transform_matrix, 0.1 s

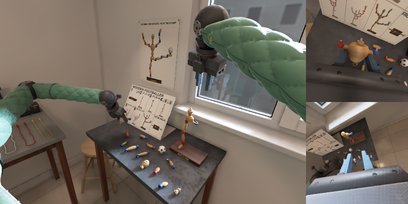R 726 -174 475, 39 16 -91, -8 -98 -20, 29. L 706 323 130, 48 7 -87, 20 -98 4, 52. Camera 216 -413 630, 66 63 -39, 70 -72 2
right matrix: 0.918 -0.084 0.388 0.726 -0.156 -0.975 0.157 -0.174 0.365 -0.205 -0.908 0.475; gripper: 0.029
left matrix: 0.852 0.202 0.482 0.706 0.195 -0.979 0.066 0.323 0.485 0.038 -0.874 0.130; gripper: 0.052

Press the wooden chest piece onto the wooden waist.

right matrix: 0.917 -0.084 0.389 0.726 -0.156 -0.975 0.157 -0.174 0.366 -0.205 -0.908 0.475
left matrix: 0.782 0.171 0.599 0.730 0.162 -0.984 0.069 0.277 0.601 0.043 -0.798 0.157; gripper: 0.042
